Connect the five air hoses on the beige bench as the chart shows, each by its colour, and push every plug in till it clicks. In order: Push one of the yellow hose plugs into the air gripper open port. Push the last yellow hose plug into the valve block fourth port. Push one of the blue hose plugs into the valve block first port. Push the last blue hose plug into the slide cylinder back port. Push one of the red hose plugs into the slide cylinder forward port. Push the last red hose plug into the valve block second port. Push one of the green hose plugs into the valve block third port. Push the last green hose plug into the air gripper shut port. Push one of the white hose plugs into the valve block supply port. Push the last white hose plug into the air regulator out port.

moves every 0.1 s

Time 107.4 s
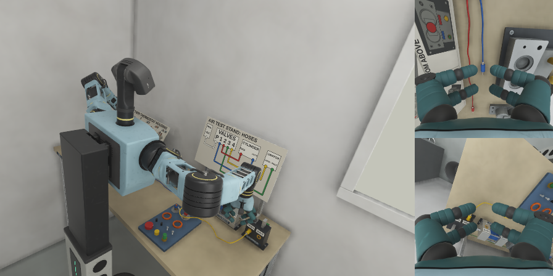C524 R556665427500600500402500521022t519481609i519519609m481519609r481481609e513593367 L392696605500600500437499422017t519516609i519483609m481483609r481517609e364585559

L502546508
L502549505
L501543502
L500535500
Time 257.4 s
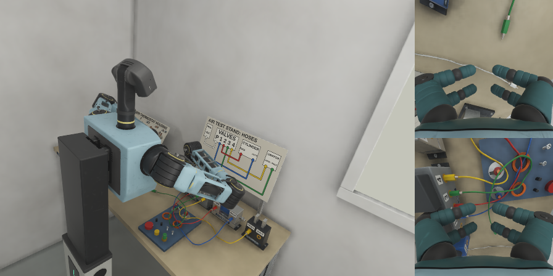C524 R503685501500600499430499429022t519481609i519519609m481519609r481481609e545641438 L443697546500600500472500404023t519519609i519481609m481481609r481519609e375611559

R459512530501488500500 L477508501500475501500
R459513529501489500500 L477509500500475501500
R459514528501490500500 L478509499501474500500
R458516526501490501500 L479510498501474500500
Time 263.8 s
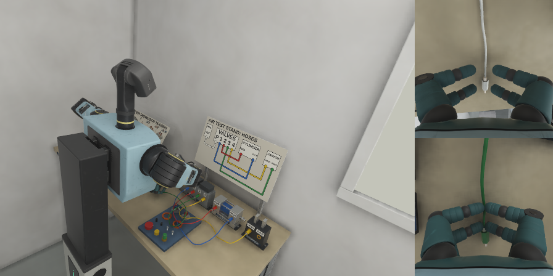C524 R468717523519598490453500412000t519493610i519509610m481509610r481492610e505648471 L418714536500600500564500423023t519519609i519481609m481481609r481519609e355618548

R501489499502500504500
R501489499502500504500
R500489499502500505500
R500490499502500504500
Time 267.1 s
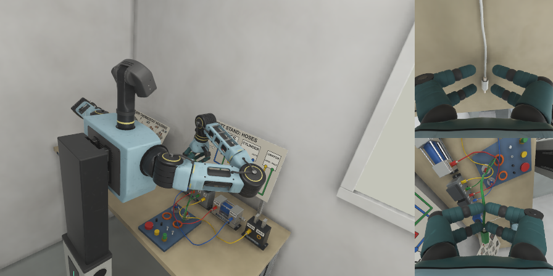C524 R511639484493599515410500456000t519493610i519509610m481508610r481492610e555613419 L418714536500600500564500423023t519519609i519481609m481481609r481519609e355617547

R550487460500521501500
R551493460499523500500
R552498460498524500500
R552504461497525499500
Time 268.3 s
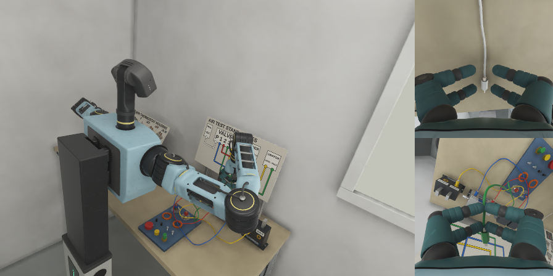C524 R549645455501599512401499517000t519493610i519509610m481508610r481492610e542609375 L418714535500600500564500423023t519519609i519481609m481481609r481519609e355617548

Rt500503498i500495497m500495497r500505497
Rr500504497
hold
hold
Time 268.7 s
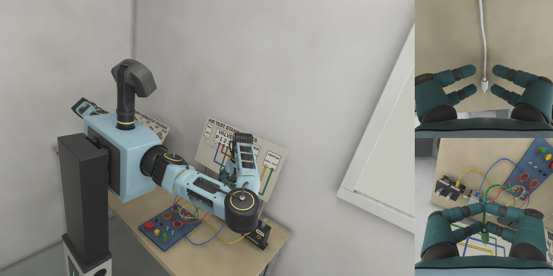C524 R549645455502599512402500517000t519493610i519509610m481509610r481492610e542609375 L418714535500600500564500423023t519519609i519481609m481481609r481519609e355617548

hold
hold
R498500499
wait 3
R499499500
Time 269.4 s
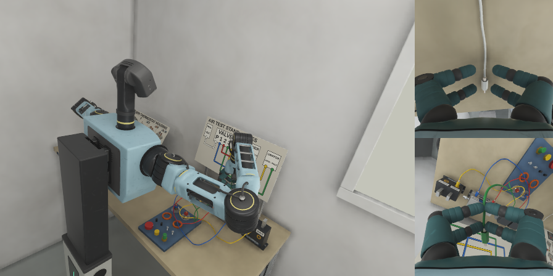C524 R549645455502599512401500517000t519493610i519509610m481509610r481492610e542609375 L418714535500600500564500423023t519519609i519481609m481481609r481519609e355617548

hold
hold
hold
hold
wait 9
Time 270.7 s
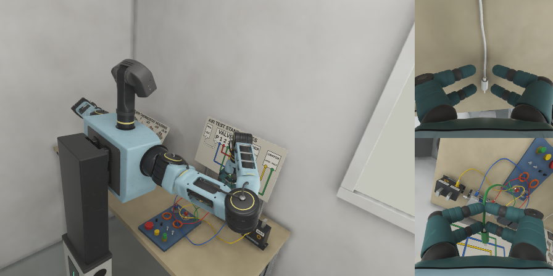C524 R549645455502599512401500517000t519493610i519509610m481509610r481492610e542609375 L418714535500600500564500423023t519519609i519481609m481481609r481519609e355617548

hold
hold
hold
hold
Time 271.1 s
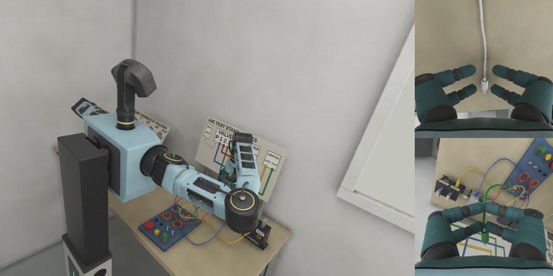C524 R549645455502599512401500517000t519493610i519509610m481509610r481492610e542609375 L418714535500600500564500423023t519519609i519481609m481481609r481519609e355617548

hold
hold
hold
hold
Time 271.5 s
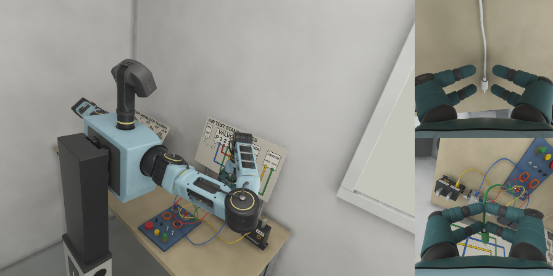C524 R549645455502599512401500517000t519493610i519509610m481509610r481492610e542609375 L418714535500600500564500423023t519519609i519481609m481481609r481519609e355617548

hold
hold
hold
hold
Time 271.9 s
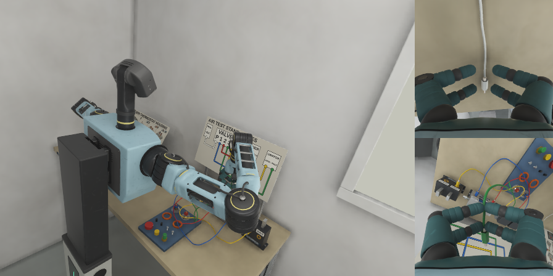C524 R549645455502599512401500517000t519493610i519509610m481509610r481492610e542609375 L418714535500600500564500423023t519519609i519481609m481481609r481519609e355617548

hold
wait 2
R506505494500503500500
R513511490499506500500
R524522484498511501500
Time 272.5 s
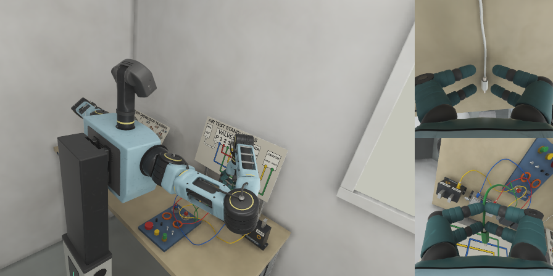C524 R551647454502599511402500520000t519493610i519509610m481509610r481492610e541609374 L418714535500600500564500423023t519519609i519481609m481481609r481519609e355617548

R532530480496515501500
R537537477495519501500
R538541476495520501500
R537544477495520501500r500505497
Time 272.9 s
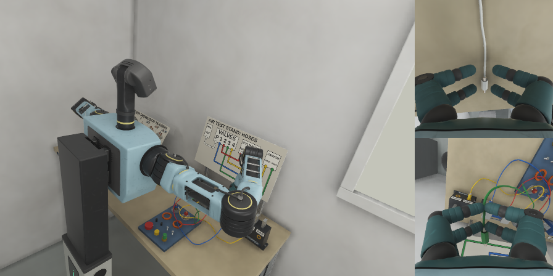C524 R562658447501600506408499538000t519493610i519509610m481509610r481492610e539609371 L418714535500600500564500423023t519519609i519481609m481481609r481519609e355617548

R535547478495520501500
R533549479495518501500t500504497i500494496m500494496r500506496
R530551479494517502500
R528553481494516502500
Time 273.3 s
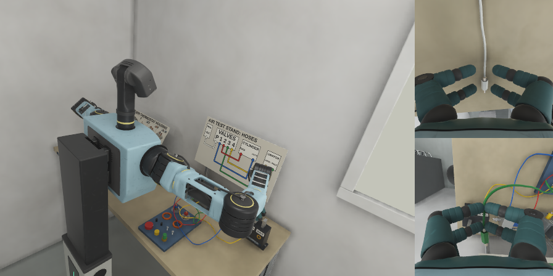C524 R572673441499600501417499555000t519493610i519509610m481509610r481492610e539610372 L418714535500600500564500423023t519519609i519481609m481481609r481519609e355617548

R525555483494515503500
R521557487495514502500
R517559490495513502500
R511561494
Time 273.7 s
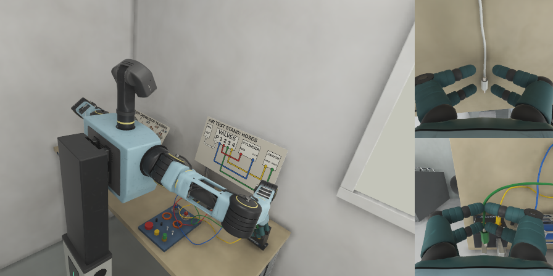C524 R579691436495600495426499567000t519493610i519509610m481508610r481492610e542614376 L418714535500600500564500423023t519519609i519481609m481481609r481519609e355617548

R507561496
R504553498
R501543499500501499500
R500527500
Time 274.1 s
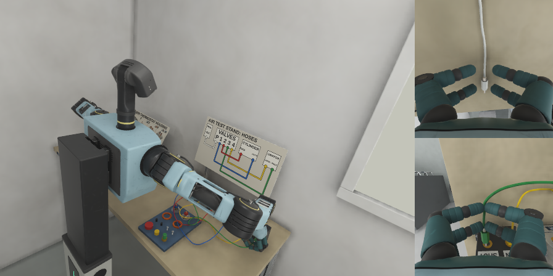C524 R580707436494600494428500569000t519493610i519509610m481508610r481492610e545619381 L418714535500600500564500423023t519519609i519481609m481481609r481519609e355617548

hold
hold
Rt500503498i500495497m500495497r500505497
Ri500496497r500504497
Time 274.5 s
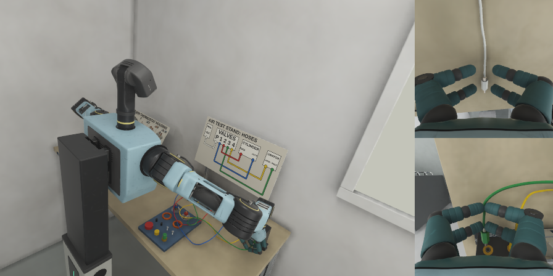C524 R580709436495600494428500570000t519493610i519509610m481509610r481492610e545621382 L418714535500600500564500423023t519519609i519481609m481481609r481519609e355617548

hold
hold
hold
hold
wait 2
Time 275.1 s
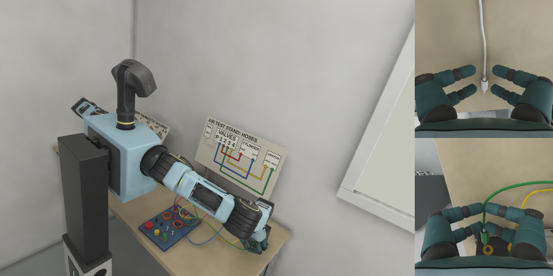C524 R580709436495600494428500570000t519493610i519509610m481509610r481492610e545621382 L418714535500600500564500423023t519519609i519481609m481481609r481519609e355617548

hold
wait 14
R500499502
R501499504501500499500
R501499506
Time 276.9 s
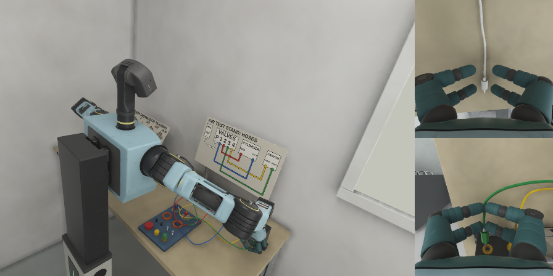C524 R581709437495600495428500570000t519493610i519509610m481509610r481492610e546621382 L418714535500600500564500423023t519519609i519481609m481481609r481519609e355617548

R501499507
R500499505501500499500
hold
hold
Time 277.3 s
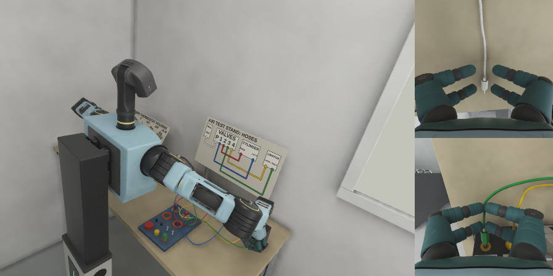C524 R581709438496600496428500570000t519493610i519509610m481509610r481492610e546621383 L418714535500600500564500423023t519519609i519481609m481481609r481519609e355617548

hold
hold
hold
hold
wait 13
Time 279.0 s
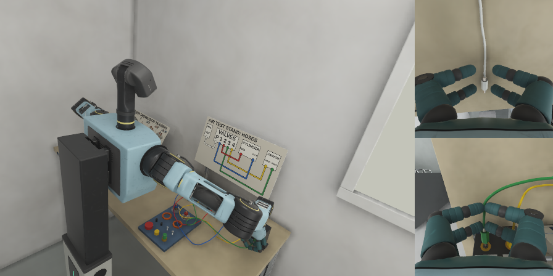C524 R581709438496600496428500570000t519493610i519509610m481509610r481492610e546621383 L418714535500600500564500423023t519519609i519481609m481481609r481519609e355617548

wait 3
R500500500
R501500501
R502500502
R502500503
hold
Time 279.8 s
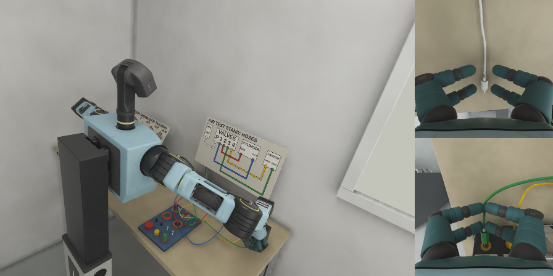C524 R582709439496600496428500570000t519493610i519509610m481509610r481492610e546622383 L418714535500600500564500423023t519519609i519481609m481481609r481519609e355617548

R501499502
R501499502
R502499503
R502499503
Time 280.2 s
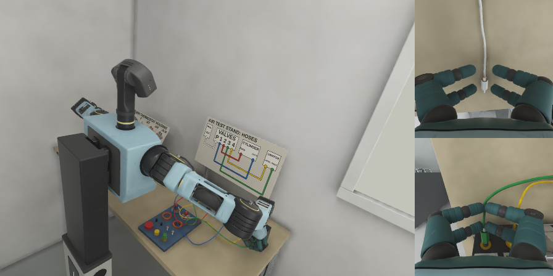C524 R582709439496600496428500570000t519493610i519509610m481509610r481492610e546622384 L418714535500600500564500423023t519519609i519481609m481481609r481519609e355617548

R502499503
hold
Ri500495497
Rr500505497
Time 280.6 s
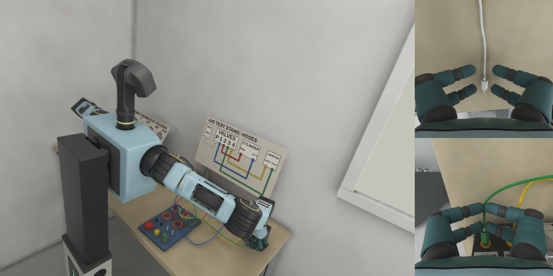C524 R583709440496600496428500570000t519493610i519509610m481509610r481492610e547623385 L418714535500600500564500423023t519519609i519481609m481481609r481519609e355617548

hold
hold
R501499501t500504497i500493496m500493496r500507496
R501500502t500506496i500492494m500492494r500508494
R502500503i500491494m500491494r500509494
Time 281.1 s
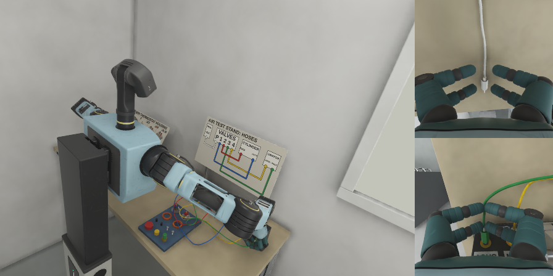C524 R583709440496600496428500570000t519493610i519508610m481508610r481492610e547623385 L418714535500600500564500423023t519519609i519481609m481481609r481519609e355617548

R502499503i500490493m500490493r500510493
R503499503
R503499504t500506495
R503499504
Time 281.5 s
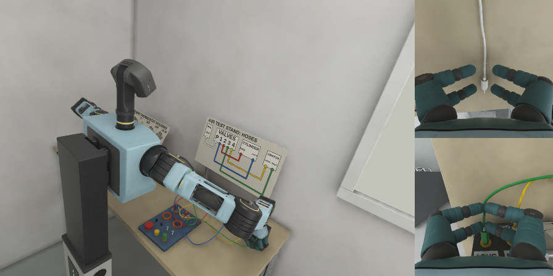C524 R583709441496600496428500570000t519494609i519508610m481508610r481492610e547623385 L418714535500600500564500423023t519519609i519481609m481481609r481519609e355617548

R503499504
R504499505
R504499505t500506496
R504499506
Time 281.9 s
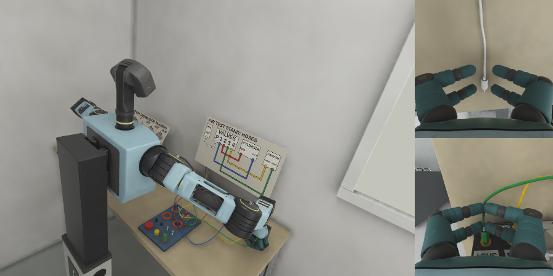C524 R584709441496600496428500570000t519494609i519507609m481508610r481492610e547624386 L418714535500600500564500423023t519519609i519481609m481481609r481519609e355617548

R505499507
hold
R505499506
R505499506
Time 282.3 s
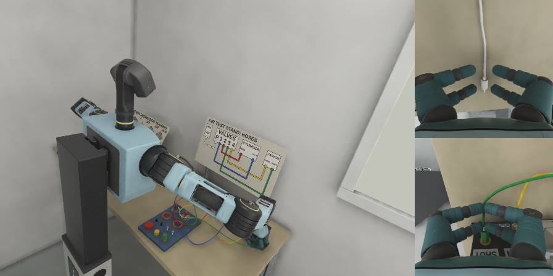C524 R584709442496600496428500569000t519494609i519507609m481508610r481492610e547624387 L418714535500600500564500423023t519519609i519481609m481481609r481519609e355617548

R505499507e503499507
hold
hold
hold
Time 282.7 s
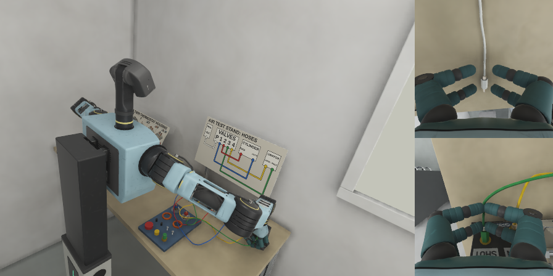C524 R584709442496600496428500569000t519494609i519507609m481508610r481492610e548624387 L418714535500600500564500423023t519519609i519481609m481481609r481519609e355617548

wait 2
R504500505
R503500504
R502500502
R501500501
R500500500
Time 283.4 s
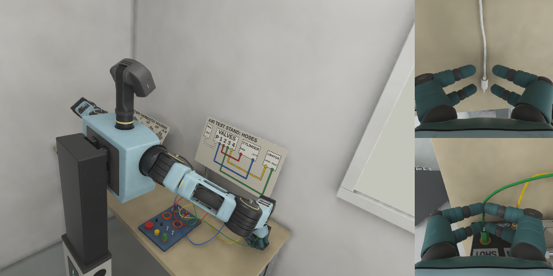C524 R584709442496600496428500569000t519494609i519507609m481508610r481492610e548623387 L418714535500600500564500423023t519519609i519481609m481481609r481519609e355617548

R499500499
R498499498
R497499497
hold
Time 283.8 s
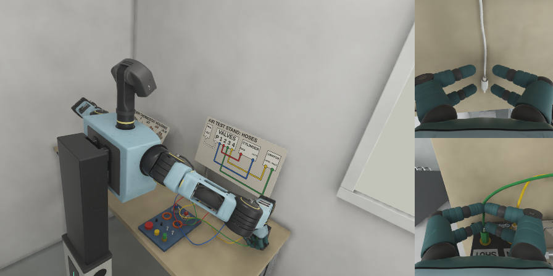C524 R584709441496600496428500569000t519494609i519507609m481508610r481492610e547623386 L418714535500600500564500423023t519519609i519481609m481481609r481519609e355617548

hold
Rt500504497i500494496m500493495r500507495
Rt500503498i500496497m500495496r500505496
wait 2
Rt500502499i500497498m500496497r500504497
Rt500496499i500502498m500501498r500498498
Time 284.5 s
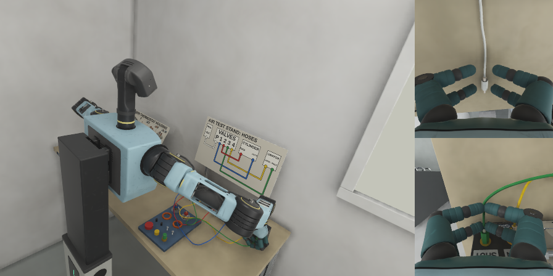C524 R584709441496600496428500570000t519494609i519508610m481509610r481492610e547622386 L418714535500600500564500423023t519519609i519481609m481481609r481519609e355617548

Rt500490500i500509499m500508499r500491499
Rt500488500i500510499m500510499r500489499
Rt500491500i500509500m500509500
Rm500505500r500495500
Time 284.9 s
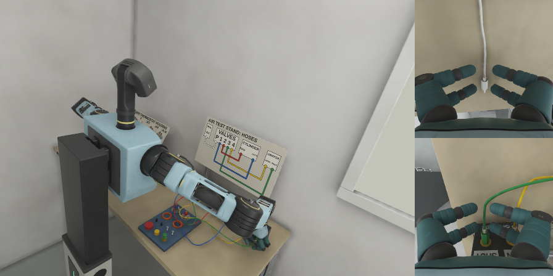C524 R584709441496600496428500570019t519482609i519517609m481517609r481483609e547622385 L418714535500600500564500423023t519519609i519481609m481481609r481519609e355617548

hold
hold
hold
hold
R499485499
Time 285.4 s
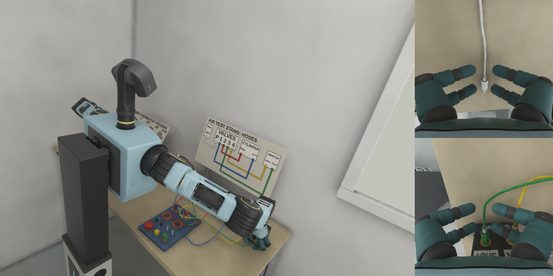C524 R584709441496600496428500570023t519481609i519519609m481519609r481481609e547622385 L418714535500600500564500423023t519519609i519481609m481481609r481519609e355617548

R499470499
R499458497
R498456496
R498466496
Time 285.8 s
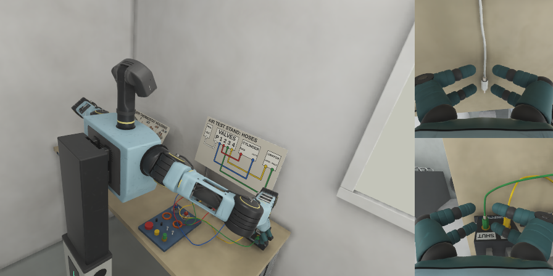C524 R584697440496600496428500570023t519481609i519519609m481519609r481481609e546619382 L418714535500600500564500423023t519519609i519481609m481481609r481519609e355617548

hold
hold
R500497499
hold
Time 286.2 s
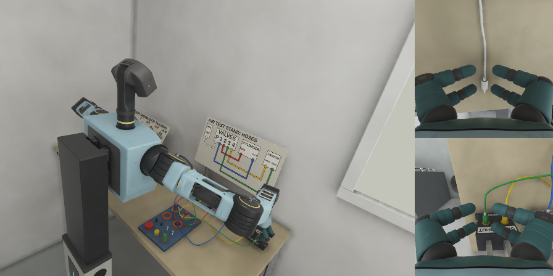C524 R583694440496600496428500570023t519481609i519519609m481519609r481481609e545617381 L418714535500600500564500423023t519519609i519481609m481481609r481519609e355617548

hold
R499491495501498500500t500494501i500506501m500506501r500494501
R499482490501496499500t500483509i500518510m500518510r500482510
R498469482502492499500t500476519i500525521m500525521r500475521
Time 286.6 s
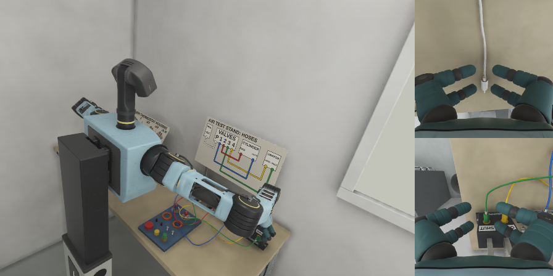C524 R584691438497600496427500568043t519470615i519529615m481529615r481471615e545616380 L418714535500600500564500423023t519519609i519481609m481481609r481519609e355617548

R497460476503489498500t500465519i500536519m500536519r500464519
R496454470503488498500t500470512i500532512m500532512r500468512
R495452466503487498500
R493454463502488499500t500492500e472480468
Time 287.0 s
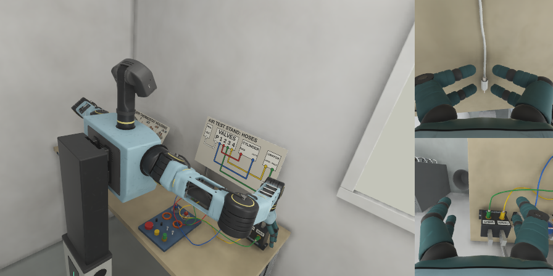C524 R582678430500600499419500558112t519436631i519564631m481564631r481436631e539609371 L418714535500600500564500423023t519519609i519481609m481481609r481519609e355617548

R492457461501490499500
R491465465501492500500t500499500r500499500
R492473471500494501500
R494483481
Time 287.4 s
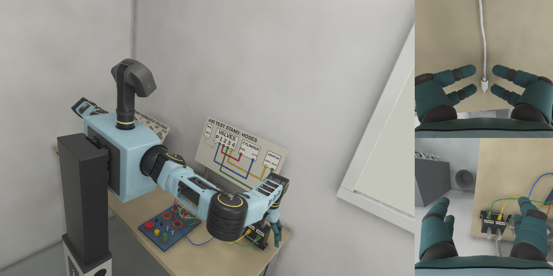C524 R580667419500600500414500551112t519434631i519566631m481566631r481434631e530604363 L418714535500600500564500423023t519519609i519481609m481481609r481519609e355617548

hold
R498496495
hold
hold
hold
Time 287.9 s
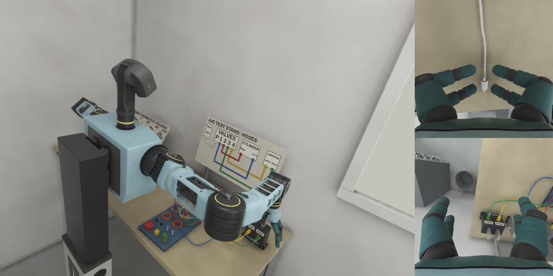C524 R579666418499600500413500550112t519434631i519566631m481566631r481434631e528603362 L418714535500600500564500423023t519519609i519481609m481481609r481519609e355617548

L499504498
L498509497
L498513497
L498514497
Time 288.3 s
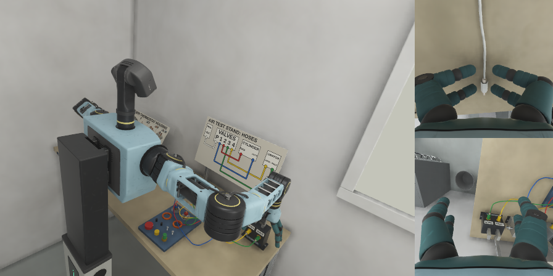C524 R579666418499600500413500550112t519434631i519566631m481566631r481434631e528603362 L418716535500600500564500423023t519519609i519481609m481481609r481519609e356618549

L499514497500500500500e507507505
L499514498
L499514498
L499513499
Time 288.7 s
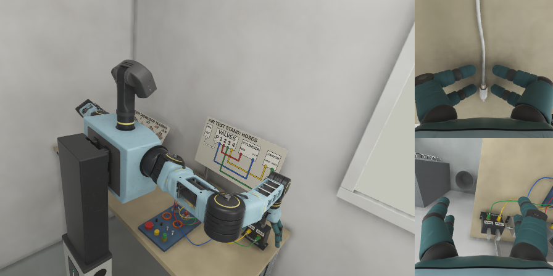C524 R579666418499600500413500550112t519434631i519566631m481566631r481434631e528604362 L418721534500600500564500423023t519519609i519481609m481481609r481519609e359620550

L499510499
hold
hold
hold
Lt500495500i500505500m500505500r500495500
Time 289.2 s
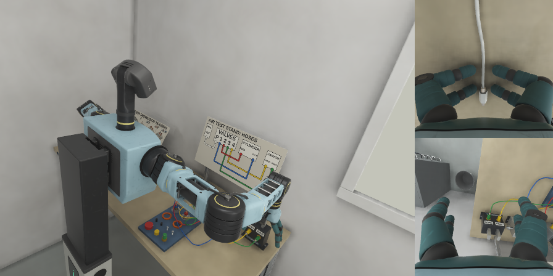C524 R579666418499600500413499550112t519434631i519566631m481566631r481434631e528604362 L418723534500600500564500423022t519519609i519481609m481481609r481519609e360621551

hold
Lt500495500i500505500m500505500r500495500
Lt500495500i500505500m500505500r500495500
Lt500496500i500504500m500505500r500496500
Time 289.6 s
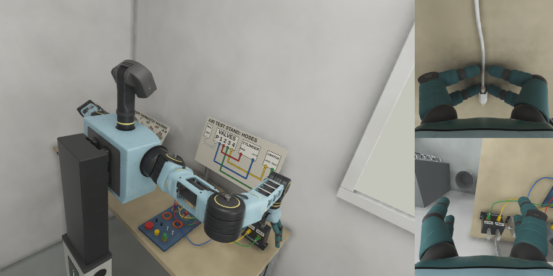C524 R579666418499600500413499550112t519434631i519566631m481566631r481434631e528604362 L418723534500600500564500423008t519512608i519488608m481487609r481513609e360621551

Lt500496501i500504501m500504501r500496501
Lt500496501i500504501m500504501r500496501
Lt500496501i500504501m500504501r500496501
Lt500495500i500505500m500505500r500495500
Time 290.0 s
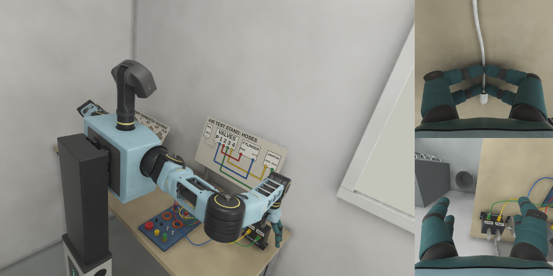C524 R579666418499600500413499550112t519434631i519566631m481566631r481434631e528604362 L418722534500600500564500423000t519507609i519492609m481492609r481509609e360621551

Lt500495500i500505500m500505500r500495500
L498499500t500495500i500505500m500505500r500495500
L498496500t500498498i500503498m500503498r500497498
L498493500t500496496i500506495m500506495r500494495e493500494
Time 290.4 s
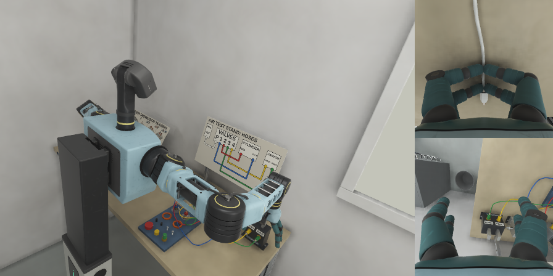C524 R579666418499600500413499550112t519434631i519566631m481566631r481434631e528604362 L418722534500600500564500423000t519506611i519492611m481492611r481508611e360620551

L499489500i500506495m500506495r500494495
L499487500t500496498i500505497m500505497r500495497
L499487500
L499487500
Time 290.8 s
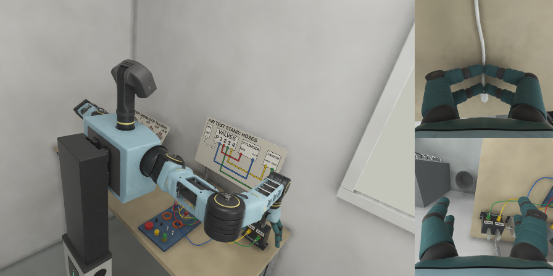C524 R579666418499600500413499550112t519434631i519566631m481566631r481434631e528604362 L418718534500600500564500423000t519506611i519492610m481493611r481507611e357620549

L499487500
L499489500
hold
hold
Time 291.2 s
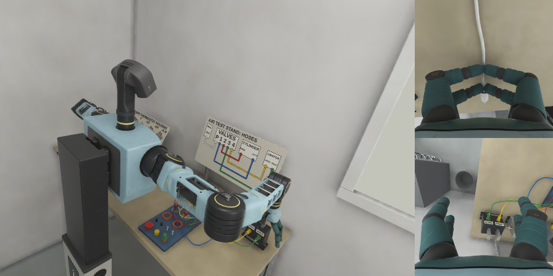C524 R579666418499600500413499550112t519434631i519566631m481566631r481434631e528604362 L418715534500600500564500423000t519506611i519492611m481493611r481507611e355619548

hold
L499499499
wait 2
L503493507500504500500
L508486515500508500500
